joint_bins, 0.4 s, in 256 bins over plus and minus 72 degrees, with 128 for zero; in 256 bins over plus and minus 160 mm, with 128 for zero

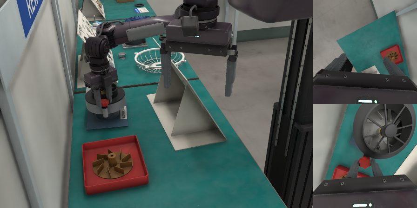R joints 16 14 9 67 -65 -77 -65, 491 -311 901, 0 0 -100, -89 -46 -1, 35. L joints 130 62 -124 136 -79 14 -145, 344 237 1208, 0 0 -100, 82 -57 0, 110. Torso joints 945. Base. Camera 562 795 1514, -20 -84 -50, -97 26 -4

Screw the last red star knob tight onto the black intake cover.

122 117 138 137 160 118 172 58 128 128 128 128 128 128 128 255 128 128 128 128
